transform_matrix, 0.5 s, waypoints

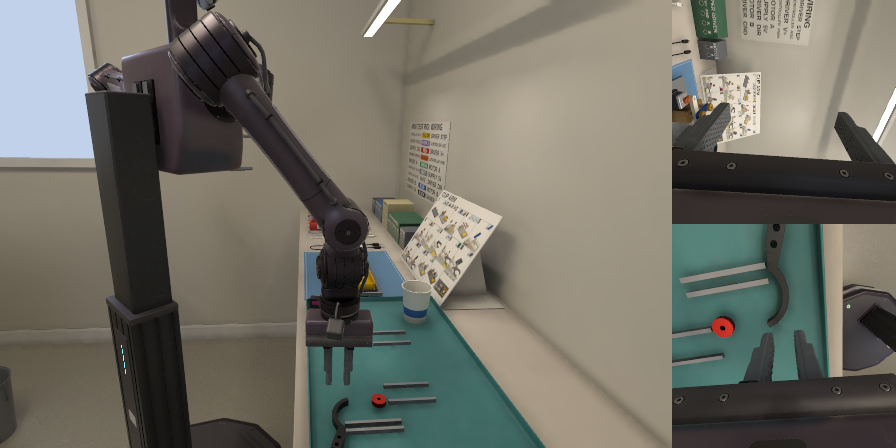R 11 -545 919, 0 0 -100, -68 73 0, 21. L 429 303 1241, 71 -71 0, 0 0 100, 110. Base. Camera -413 -919 1349, 72 65 -26, 67 -74 2
right matrix: -0.733 -0.681 -0.002 0.011 -0.681 0.733 0.002 -0.545 0.000 0.003 -1.000 0.919; gripper: 0.021
left matrix: 0.708 0.002 0.706 0.429 0.706 0.002 -0.708 0.303 -0.003 1.000 0.000 1.241; gripper: 0.110
base: 0.000 0.000 0.000

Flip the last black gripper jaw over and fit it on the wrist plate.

right matrix: -0.871 -0.490 -0.001 -0.017 -0.490 0.871 -0.003 -0.564 0.003 -0.002 -1.000 0.905
left matrix: 0.708 0.002 0.706 0.428 0.706 0.004 -0.708 0.303 -0.004 1.000 0.001 1.241
base: 0.000 0.000 -0.001
